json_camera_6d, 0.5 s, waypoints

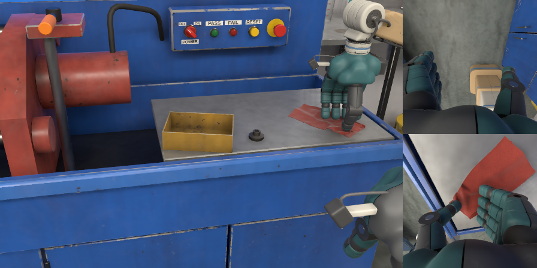R 386 -48 1091, -1 89 47, 6 -46 88, 39, tips 0 -34 180, 43 31 183, 14 31 183, -14 31 183, -43 31 183. L 241 201 500, -1 89 46, -20 -45 87, 156, tips 0 97 180, 43 -93 183, 14 -93 183, -14 -93 183, -43 -93 183. Camera 495, 1 -89 -46
{"right": {"position": [0.386, -0.048, 1.091], "rotation": [-0.998, -0.035, 0.055, 0.065, -0.464, 0.884], "gripper": 0.039, "thumb": [0.000, -0.034, 0.180], "index": [0.043, 0.031, 0.183], "middle": [0.014, 0.031, 0.183], "ring": [-0.014, 0.031, 0.183], "little": [-0.043, 0.031, 0.183]}, "left": {"position": [0.241, 0.201, 0.500], "rotation": [-0.981, 0.085, -0.177, -0.196, -0.454, 0.869], "gripper": 0.156, "thumb": [0.000, 0.097, 0.180], "index": [0.043, -0.093, 0.183], "middle": [0.014, -0.093, 0.183], "ring": [-0.014, -0.093, 0.183], "little": [-0.043, -0.093, 0.183]}}

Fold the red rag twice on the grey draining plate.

{"right": {"position": [0.385, -0.043, 1.093], "rotation": [-0.998, -0.036, 0.053, 0.063, -0.464, 0.884], "gripper": 0.040, "thumb": [0.000, -0.034, 0.180], "index": [0.043, 0.031, 0.183], "middle": [0.014, 0.031, 0.183], "ring": [-0.014, 0.031, 0.183], "little": [-0.043, 0.031, 0.183]}, "left": {"position": [0.241, 0.201, 0.500], "rotation": [-0.981, 0.085, -0.177, -0.196, -0.454, 0.869], "gripper": 0.156, "thumb": [0.000, 0.097, 0.180], "index": [0.043, -0.093, 0.183], "middle": [0.014, -0.093, 0.183], "ring": [-0.014, -0.093, 0.183], "little": [-0.043, -0.093, 0.183]}}
